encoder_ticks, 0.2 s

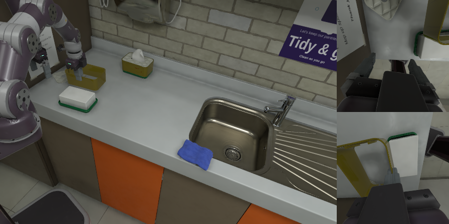R joints -39 51 17 70 -1 41 104, 450 127 134, 3 2 -100, -90 -43 -3, 2. L joints 18 20 32 118 -2 10 -5, 333 275 140, 0 1 -100, 19 -98 -1, 94. Torso joints 880. Base. Camera -36 -807 833, 60 44 -67, 66 -74 11
1600,2624,2238,2842,2040,2513,3236,2,2248,2272,2409,3392,2030,2162,1988,94,880,0,0,2048

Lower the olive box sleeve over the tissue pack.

1593,2626,2236,2839,2035,2515,3244,0,2258,2273,2410,3392,2040,2161,1968,94,880,0,-1,2048
